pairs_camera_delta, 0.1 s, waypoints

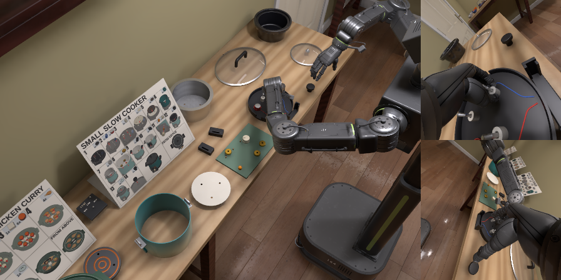R 466 -270 1701, 0 60 80, -83 45 -33, 81, tips 13 -10 103, 18 89 104, 3 90 105, -11 90 102, -24 88 86. L 300 -179 1846, 4 59 80, -36 76 -54, 11, tips 12 -28 104, 20 -52 105, 5 -52 105, -9 -36 47, -18 -36 43. Base. Camera 1399, 0 -60 -80

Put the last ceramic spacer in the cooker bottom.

R: position x=-1 y=+0 z=+0 thumb thumb_x=+0 thumb_y=+0 thumb_z=+0 index index_x=+0 index_y=+0 index_z=+0 middle middle_x=+0 middle_y=+0 middle_z=+0 ring ring_x=+0 ring_y=+0 ring_z=+0 little little_x=+0 little_y=+0 little_z=+0 | L: position x=+0 y=+0 z=+0 rotation rx=-0.4 ry=-0.2 rz=+0.0 grip=-11 thumb thumb_x=+1 thumb_y=-6 thumb_z=-2 index index_x=+0 index_y=+3 index_z=-1 middle middle_x=+1 middle_y=+3 middle_z=-1 ring ring_x=+0 ring_y=+0 ring_z=-1 little little_x=+0 little_y=+0 little_z=+0 | base forward=+0 left=+0 turn_left=+0.0
